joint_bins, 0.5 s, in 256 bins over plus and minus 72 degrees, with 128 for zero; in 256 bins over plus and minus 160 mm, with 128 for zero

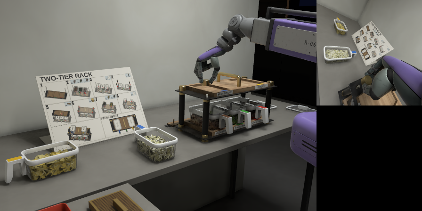R joints -15 96 59 26 -70 -47, 611 239 1053, 0 0 -100, 52 86 0, 21, tips 14 29 122, 24 64 123, 6 65 123, -8 28 64, -17 31 56. Torso joints 692. Base. Camera -482 662 1274, 94 -20 -27, -21 -98 0

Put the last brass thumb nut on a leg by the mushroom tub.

128 128 128 128 128 128 16 128 128 128 128 128 128 128 128 128 128 128 128 128 128 128 128 124 126 128
